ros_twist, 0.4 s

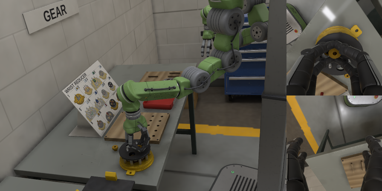R 377 -371 144, 0 0 -100, 0 100 0, 126, tips 18 -74 147, 18 74 147, -18 74 147, -18 -74 147. L 311 607 67, 0 0 -100, 51 86 0, 0, tips 19 4 144, 18 -3 145, -18 -6 146, -18 5 146. Base. Camera -292 1336 761, 54 -72 -44, -83 -54 -14

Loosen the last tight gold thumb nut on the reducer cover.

right_twist: {linear: {x: 0.000, y: 0.000, z: 0.000}, angular: {x: 0.00, y: 0.00, z: 0.00}}
right_gripper: {position: 0.126}
right_thumb: {thumb_x: 0.000, thumb_y: 0.000, thumb_z: 0.000}
right_index: {index_x: 0.000, index_y: 0.000, index_z: 0.000}
right_middle: {middle_x: 0.000, middle_y: 0.000, middle_z: 0.000}
right_ring: {ring_x: 0.000, ring_y: 0.000, ring_z: 0.000}
left_twist: {linear: {x: 0.001, y: -0.001, z: 0.001}, angular: {x: 0.00, y: 0.00, z: 2.16}}
left_gripper: {position: 0.000}
left_thumb: {thumb_x: 0.000, thumb_y: 0.000, thumb_z: 0.000}
left_index: {index_x: 0.000, index_y: 0.000, index_z: 0.000}
left_middle: {middle_x: 0.000, middle_y: 0.000, middle_z: 0.000}
left_ring: {ring_x: 0.000, ring_y: 0.000, ring_z: 0.000}
cmd_vel: {linear: {x: 0.000, y: 0.000}, angular: {z: 0.000}}
